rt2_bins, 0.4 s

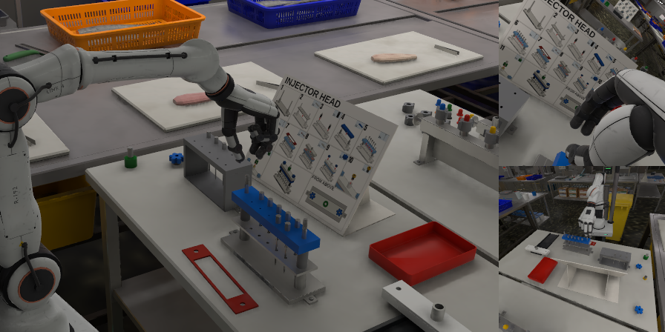R 621 -31 1075, 6 -3 -100, 98 -18 6, 24, tips 22 44 177, 34 89 178, 9 89 178, -14 57 94, -30 56 85. Base. Camera -425 -1088 1811, 62 63 -46, 72 -69 4

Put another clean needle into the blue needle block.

0 163 190 120 128 128 128 210 128 128 128 128 128 128 128 128 128 128 128 128 128 128 128 128 128 128
